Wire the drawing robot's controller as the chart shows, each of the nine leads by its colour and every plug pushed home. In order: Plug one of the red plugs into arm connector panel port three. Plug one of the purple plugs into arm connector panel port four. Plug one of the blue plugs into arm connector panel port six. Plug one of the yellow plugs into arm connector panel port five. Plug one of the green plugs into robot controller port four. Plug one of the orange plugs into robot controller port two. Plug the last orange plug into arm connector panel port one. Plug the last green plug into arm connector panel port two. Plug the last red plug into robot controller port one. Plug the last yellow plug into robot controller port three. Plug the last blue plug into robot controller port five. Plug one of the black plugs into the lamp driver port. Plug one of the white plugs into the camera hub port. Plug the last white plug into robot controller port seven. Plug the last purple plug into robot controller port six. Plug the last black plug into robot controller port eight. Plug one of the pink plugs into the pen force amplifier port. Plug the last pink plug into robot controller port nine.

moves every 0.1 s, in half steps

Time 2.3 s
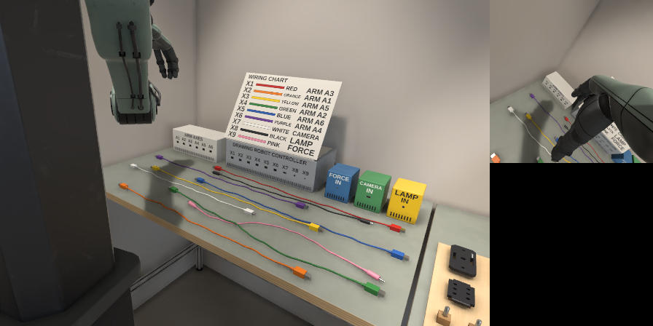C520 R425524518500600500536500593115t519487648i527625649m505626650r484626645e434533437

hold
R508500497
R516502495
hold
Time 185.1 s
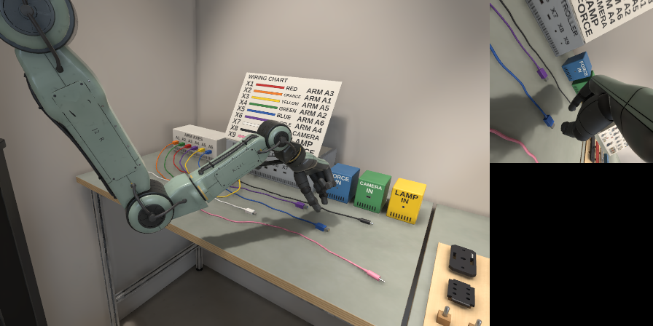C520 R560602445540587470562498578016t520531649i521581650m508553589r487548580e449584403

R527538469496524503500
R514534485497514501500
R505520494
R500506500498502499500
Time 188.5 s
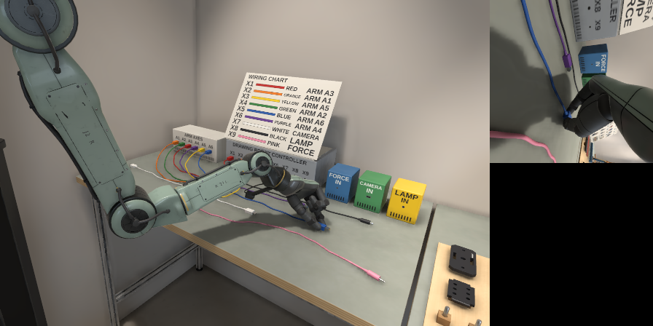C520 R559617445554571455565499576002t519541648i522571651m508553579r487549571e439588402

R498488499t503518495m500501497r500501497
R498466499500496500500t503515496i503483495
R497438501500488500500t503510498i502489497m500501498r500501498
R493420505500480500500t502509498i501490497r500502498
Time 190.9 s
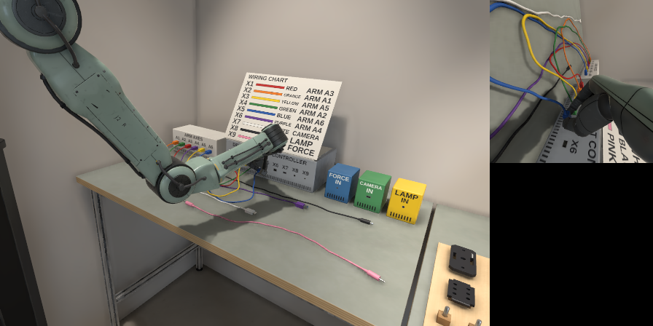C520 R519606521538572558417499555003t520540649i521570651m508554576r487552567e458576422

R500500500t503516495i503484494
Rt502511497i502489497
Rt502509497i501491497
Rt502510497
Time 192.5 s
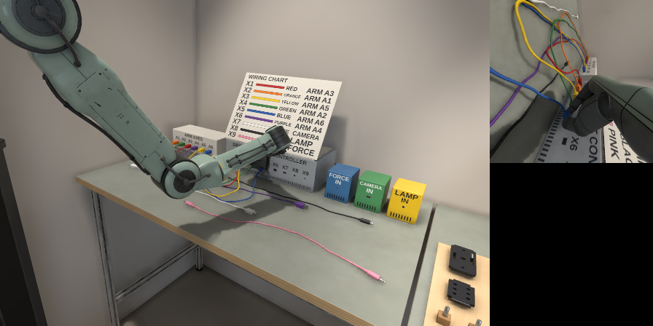C520 R521607525537571560417496556004t520540649i521571651m508554576r487552568e460573424

hold
R502500501
hold
hold
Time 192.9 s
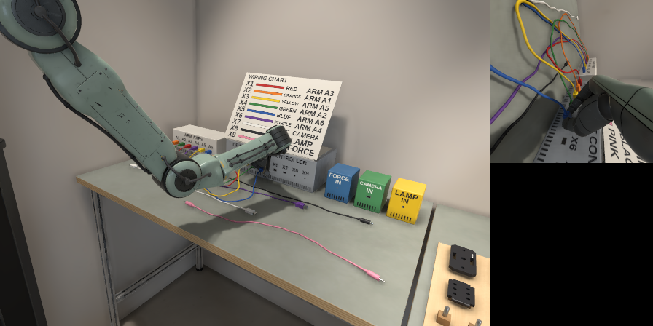C520 R521606525536571560417496555004t520540649i521571651m508554577r487552568e461573424

Rt502512497i502489497r500499501
R501500503t502516495i502484495
R503500504t503517495i503483495r499500500
Rt502518494i503482494
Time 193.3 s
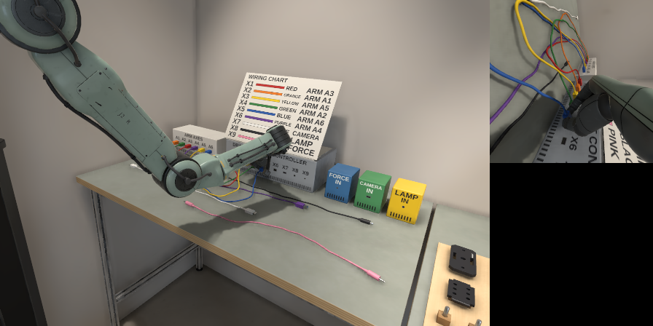C520 R521606525536571560417496555003t521541649i521571651m508554577r486551568e461573424

R506500505500498500500t503521493i504478492m500500499r500501499
R507500508500496500500t502524491i504475490
R511500510t503527490i505472489
R510502512500496500500t503530488i506470487
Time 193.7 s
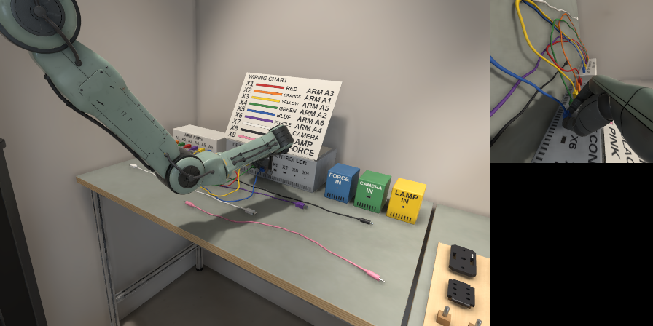C520 R522606526535571561415496553002t521541649i521571651m508554576r486552568e463571425

R512500512501496498500t503532487i506467485
R513502513
R515502514501498498500i506467485
R515502514
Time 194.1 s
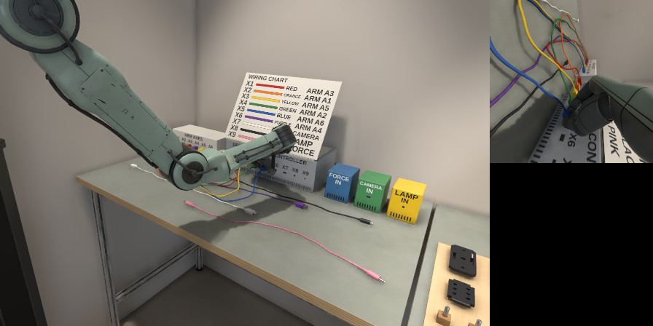C520 R523606527533571562414496551001t522542649i523571651m508554576r486552568e465569427

R514502512500498500500
R516502512
Ri505465484
R514502512501500498500
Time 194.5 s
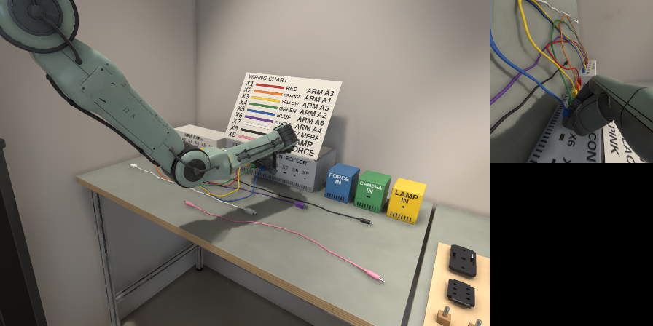C520 R523606527532572562413496550001t522542648i523571651m508554576r486552568e466568428

hold
hold
R506502505t500516495i502481494
R498500499500500500500t500499500i500499500
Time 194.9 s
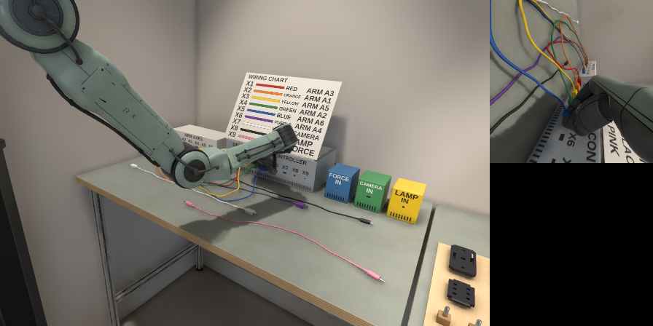C520 R523606527532571562413496550002t522542649i523572652m508554576r486552568e466568427

R498500499i500500499
Ri500500499
Rt500499500i500500499
hold
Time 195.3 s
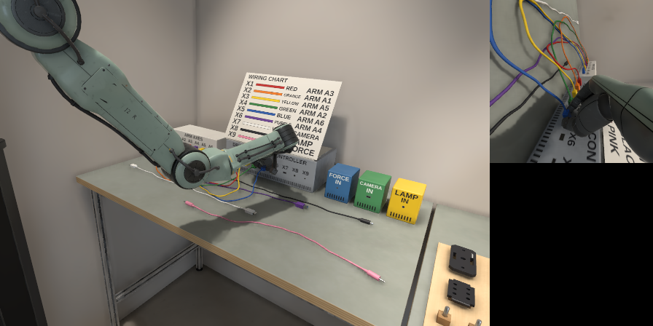C520 R523606527532572562413496550005t522540649i523575651m508554576r486552568e466568427

Rt500495500i500503500m500500501r500500501
Rt499493500i499506499m500499506r500498505
R498500499t498495500i498505499m500498509r500497508
Rt498498500i498501499m500498509r500497508
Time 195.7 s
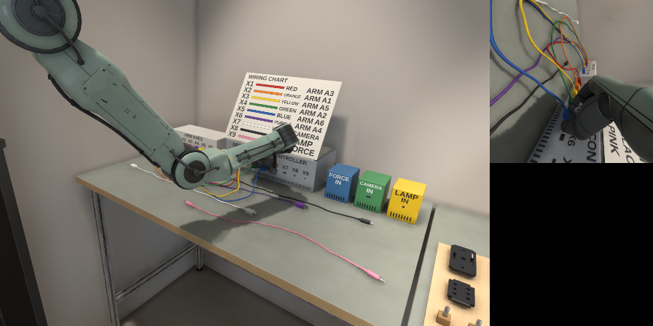C520 R523606527532572562413496550013t521534649i521580650m508552583r486549574e466569427

R498498499m500500503r500499506
R496486494m500500503r500500504
R493472488i500499500m499500503r500500502
R485456477i500499500
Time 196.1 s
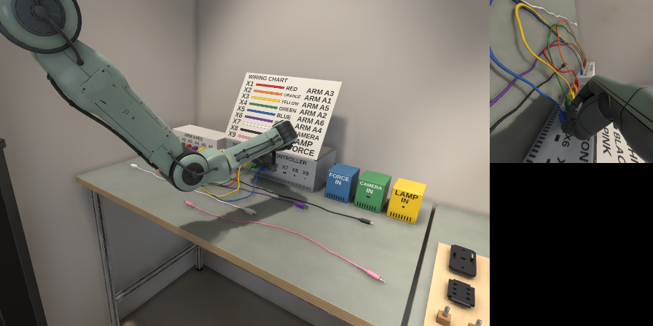C520 R522602525532572562413496550012t520534649i521579650m508552588r486549579e465570426

R475446465m500501502
R465440449m500501502
R457438439
R456446436501500503500
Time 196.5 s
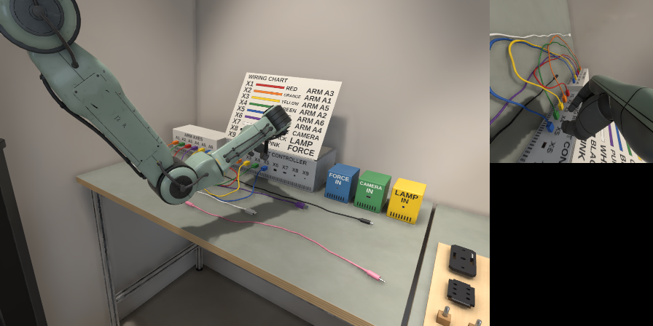C520 R513588513532571562413496550012t520534649i521578650m508552590r486548579e459575420

R459458442
R467472455
R477484466
R488492483
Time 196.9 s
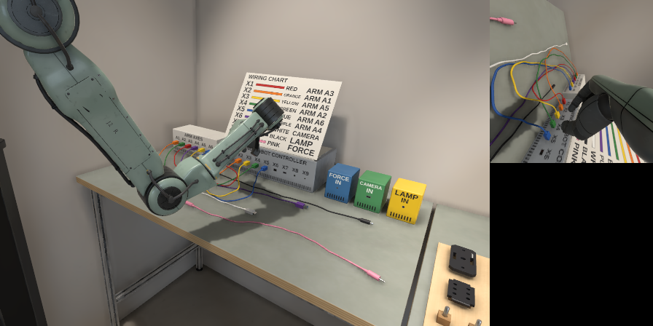C520 R507583504532571562413495550012t520534649i521578650m508553590r486548579e454580414

hold
R500500500
hold
B500500499
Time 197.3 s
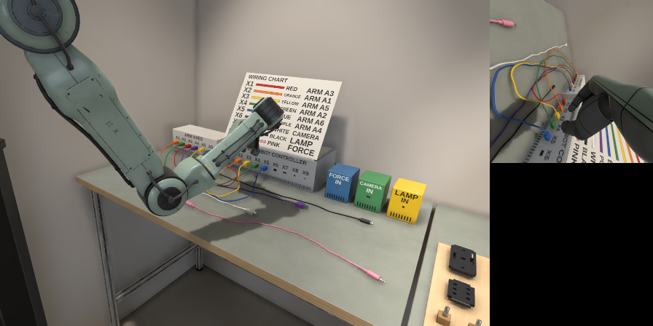C520 R507582504531572562413495550012t520534649i521578650m508553590r486548579e454580414

B504500493
B511500481
R504502500 B520499464
R507504499500500500500 B526498448
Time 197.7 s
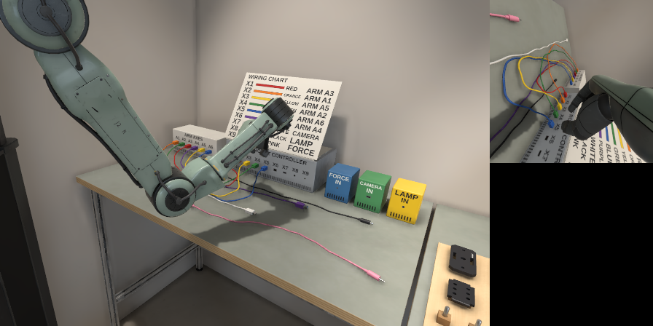C520 R518582499535572560416495554012t520534649i521578650m508553590r486548579e460580413

R508502497 B531498437
B534497433
B534497431
R501500498 B532497436
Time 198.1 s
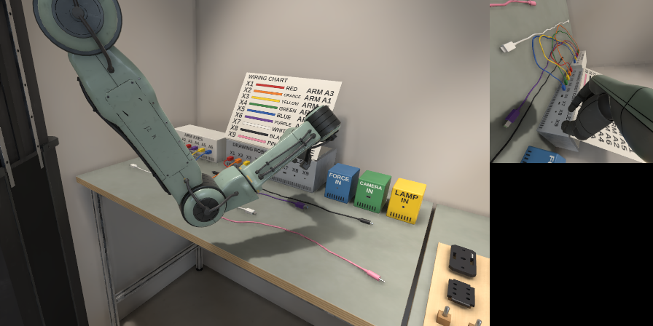C520 R552583478545572554427495568012t520534649i521578650m508553590r486548579e478580404

B529497445
B523497456
R497498501 B515498470
R494498504 B507498486
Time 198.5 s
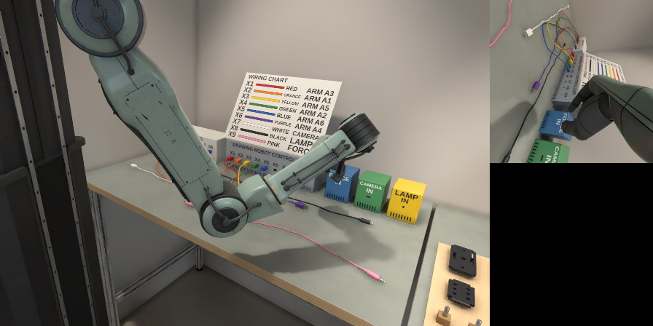C520 R570583462550572549435495575012t520534649i521578650m508553590r486548579e490580396

R493498505
hold
hold
hold
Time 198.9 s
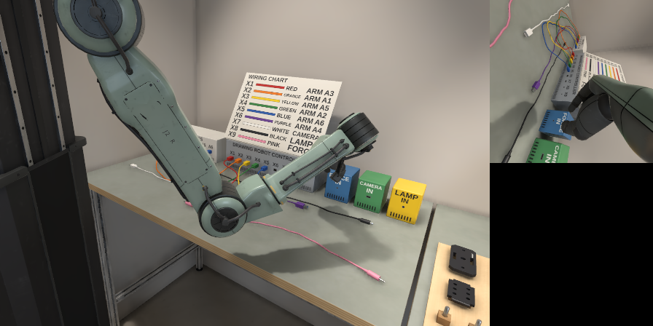C520 R570583462551572548435495576012t520534649i521578650m508553590r486548579e490580395

hold
hold
Rt499500500 B500500500
Rt499496501i499505501
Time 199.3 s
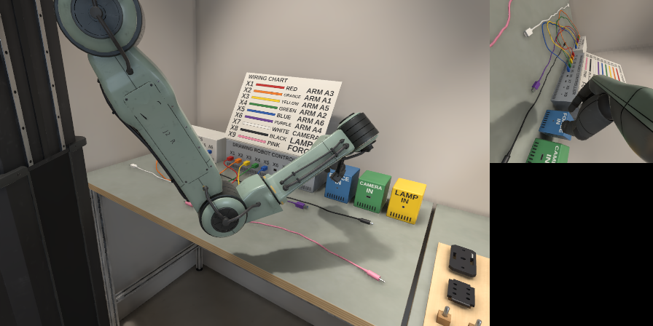C520 R570582462551572548435495576012t520534649i521578650m508553590r486548579e490580395

Rt499483503i498520503
Rt500470502i499536501
Rt501461498i500537497
Rt501470496i501525495
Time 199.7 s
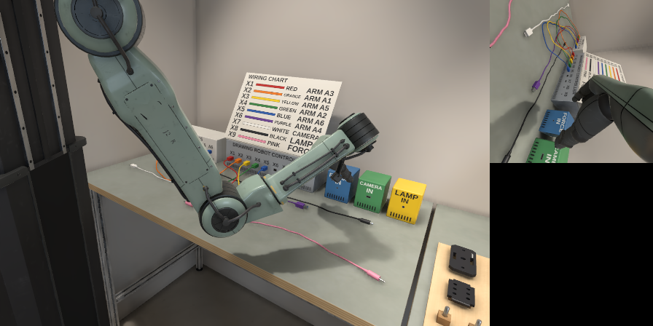C520 R570583462551572548435495576069t520497650i519618650m508553590r486548579e490580395

hold
hold
hold
hold
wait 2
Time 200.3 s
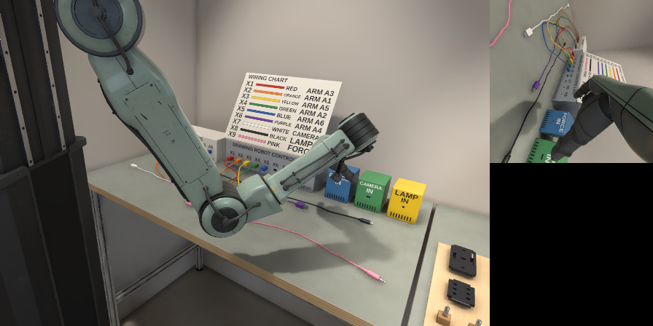C520 R570583462551572548435495576082t520487648i520625648m508553590r486548579e490580395

R508506497500504500500t500506501i500492502
R519512494499510502500t500509501i500488502
R527516491500518504500t499511501i499487501
R533520487502528505500t499511500i499489500
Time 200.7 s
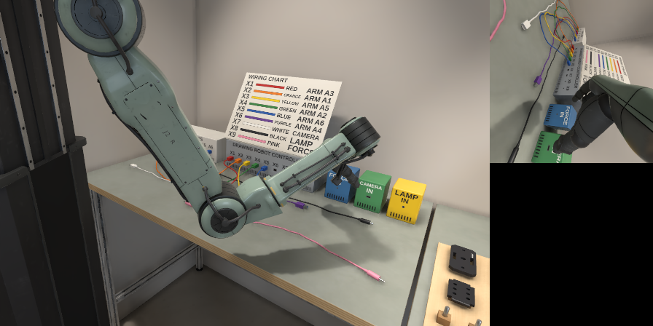C520 R575585461554573543443494582064t520498649i519611650m508553590r486548579e490580395

R538526485501538507500t500511500i500490500
R543528485500544509500t500510499i500490496
R546528485500548509500t500509496i500490490
R546528485500550509500t500510490i501491486
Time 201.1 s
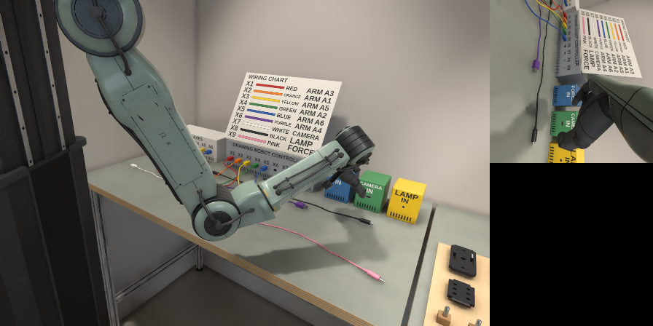C520 R585592456559577523475490596043t520512646i519596643m508553590r486548579e487582395

R545528486500552509500t502511483i503491485
R545528486501552507500t502508484i502491490
R543528485501552507500t502508491i502491496
R542530487500552509500t501508496
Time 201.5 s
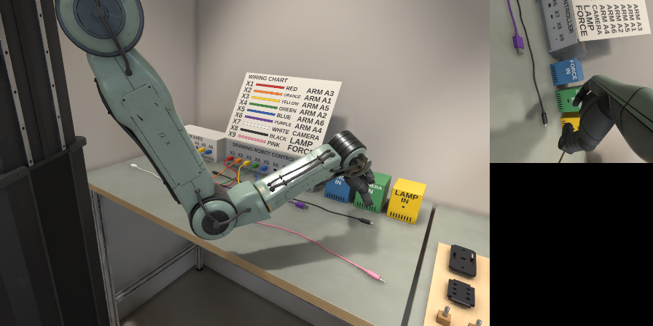C520 R595599452558582500515490598025t522524629i523584630m508553590r486548579e485582396

R538532490500550509500t500510499i500495500
R531534495499548506500i500496500
R522538500499544506500t500499500
R516536503499538506500t500501498i501491497m500500497r500500498
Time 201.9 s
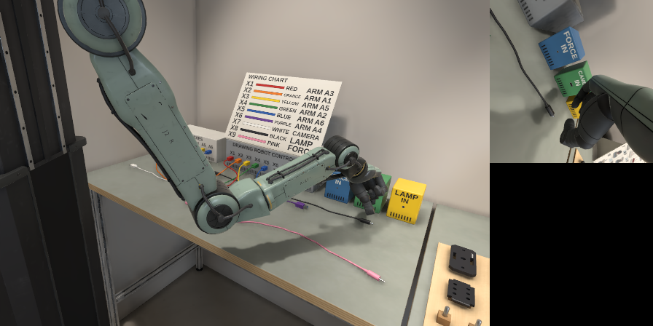C520 R601607450548586481548492587016t522531629i523580631m508553590r486548579e486581400

R510530507500528504500t500498500i500499500m500499500r500500501
R505522507499518502500t500503501m500500501r500500501
R501512503500510500500t500503500i500499500m500500501r501500500
R500504500t500501500i500501500r500500501
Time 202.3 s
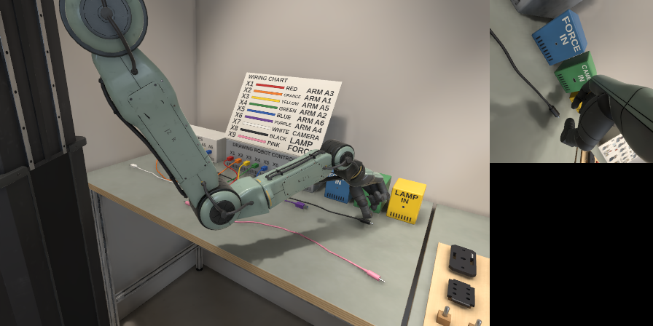C520 R602611451544586476559493581012t522533628i523577630m508552589r487548579e486581403

Rt500501500i500500499r500500501
Ri500502501
hold
Rr500500499
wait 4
R501500498
hold
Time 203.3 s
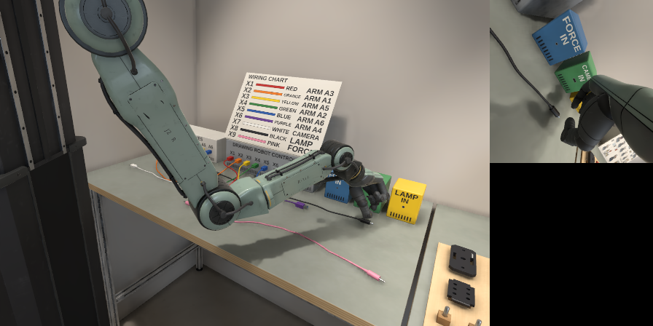C520 R602611451544586476558493581012t522534629i524579631m508552589r487548579e486581403

hold
hold
R496510504t500501500i500499500
R489518508500498500500
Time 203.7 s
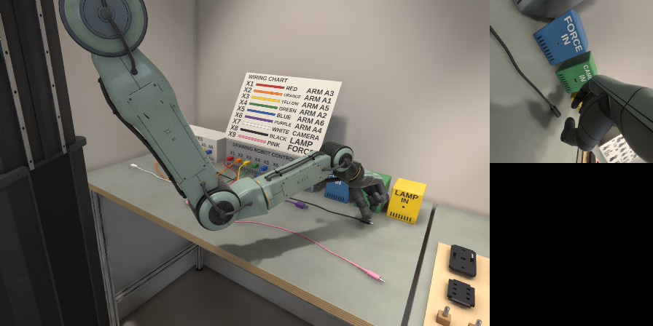C520 R601613451544586476558493581012t522534629i524578631m508552589r487548579e486581403

R484526510499496502500
R484530510
R490530506500498500500
R496526503
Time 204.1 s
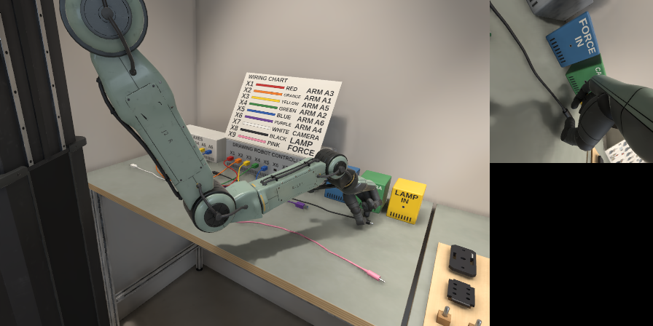C520 R599619453544586476557493582011t522535629i524578631m508552589r487548579e483582403

R500520500
R500514500
hold
R498504499
Ri500498500
